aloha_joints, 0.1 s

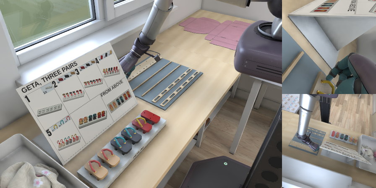R joints -7 87 -23 67 -79 -54 14, 646 49 35, 34 -1 -94, 11 99 3, 18, tips 15 23 124, 15 68 126, 7 44 68, -10 41 61, -21 40 55. Torso joints 864. Base. Camera 58 839 703, 41 -67 -61, -85 -52 0
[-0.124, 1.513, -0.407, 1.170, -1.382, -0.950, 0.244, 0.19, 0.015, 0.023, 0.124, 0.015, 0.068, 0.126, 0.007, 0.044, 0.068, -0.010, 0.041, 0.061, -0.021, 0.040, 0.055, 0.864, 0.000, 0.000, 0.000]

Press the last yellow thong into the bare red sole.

[-0.129, 1.485, -0.412, 1.196, -1.388, -0.955, 0.249, 0.03, 0.015, 0.028, 0.123, 0.015, 0.063, 0.125, 0.007, 0.044, 0.068, -0.010, 0.041, 0.061, -0.021, 0.040, 0.055, 0.864, 0.000, 0.000, 0.000]
